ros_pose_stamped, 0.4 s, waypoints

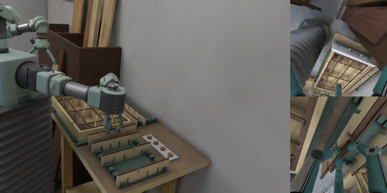R 256 -458 87, -8 -16 -98, -48 -86 18, 23, tips 0 -3 145, 23 15 146, -23 15 147. L 445 209 265, 0 0 -100, 89 45 0, 142, tips 0 109 127, 95 -55 129, -95 -55 129. Base. Camera -691 -1046 715, 85 38 -37, 44 -89 11
right_pose: {position: {x: 0.2555, y: -0.4579, z: 0.0870}, orientation: {x: 0.963, y: -0.252, z: -0.017, w: 0.088}}
right_gripper: {position: 0.0232}
right_thumb: {thumb_x: 0.0000, thumb_y: -0.0034, thumb_z: 0.1451}
right_index: {index_x: 0.0234, index_y: 0.0149, index_z: 0.1462}
right_middle: {middle_x: -0.0233, middle_y: 0.0150, middle_z: 0.1471}
left_pose: {position: {x: 0.4446, y: 0.2087, z: 0.2648}, orientation: {x: 0.525, y: 0.851, z: -0.002, w: 0.001}}
left_gripper: {position: 0.1421}
left_thumb: {thumb_x: 0.0000, thumb_y: 0.1092, thumb_z: 0.1270}
left_index: {index_x: 0.0949, index_y: -0.0549, index_z: 0.1290}
left_middle: {middle_x: -0.0949, middle_y: -0.0548, middle_z: 0.1290}
base: {forward: 0.0000, left: 0.0000, turn_left: 0.000}

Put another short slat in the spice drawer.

right_pose: {position: {x: 0.2594, y: -0.4526, z: 0.1409}, orientation: {x: 0.952, y: -0.295, z: -0.016, w: 0.082}}
right_gripper: {position: 0.0194}
right_thumb: {thumb_x: 0.0000, thumb_y: 0.0092, thumb_z: 0.1368}
right_index: {index_x: 0.0215, index_y: 0.0026, index_z: 0.1433}
right_middle: {middle_x: -0.0212, middle_y: 0.0025, middle_z: 0.1441}
left_pose: {position: {x: 0.4444, y: 0.2087, z: 0.2649}, orientation: {x: 0.525, y: 0.851, z: -0.002, w: 0.002}}
left_thumb: {thumb_x: 0.0000, thumb_y: 0.1093, thumb_z: 0.1269}
left_index: {index_x: 0.0957, index_y: -0.0555, index_z: 0.1280}
left_middle: {middle_x: -0.0957, middle_y: -0.0554, middle_z: 0.1280}
base: {forward: -0.0002, left: -0.0002, turn_left: 0.000}
